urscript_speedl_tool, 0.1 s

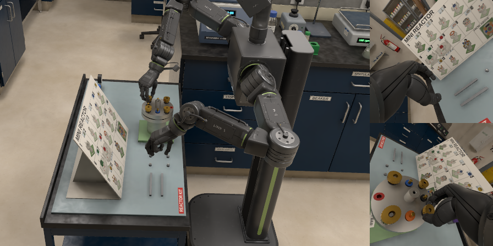R -69 979 1567, 0 100 0, -60 0 -80, 18, tips 13 23 104, 20 52 105, 6 55 105, -8 34 51, -17 33 46. L -9 940 1163, 0 100 0, 100 0 4, 33, tips 12 -17 104, 20 -62 106, 5 -62 105, -8 -34 55, -18 -33 50. Base. Camera 1146, 5 57 82, 100 -8 0

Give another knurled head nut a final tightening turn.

speedl(in_tool([0.005, -0.002, -0.004, -0.03, -0.08, 0.51]), a=5) # right
rq_move(248) # right
set_thumb([0.000, 0.001, -0.010]) # right
set_index([0.000, 0.000, 0.000]) # right
set_middle([0.000, 0.000, 0.000]) # right
set_ring([0.001, -0.001, -0.011]) # right
set_little([0.000, 0.000, 0.000]) # right
speedl(in_tool([0.000, 0.000, 0.000, 0.00, 0.00, 0.00]), a=5) # left
rq_move(153) # left
set_thumb([0.000, 0.000, 0.000]) # left
set_index([0.000, 0.000, 0.000]) # left
set_middle([0.000, 0.000, 0.000]) # left
set_ring([0.000, 0.000, 0.000]) # left
set_little([0.000, 0.000, 0.000]) # left
set_base([0.000, 0.000, 0.00])
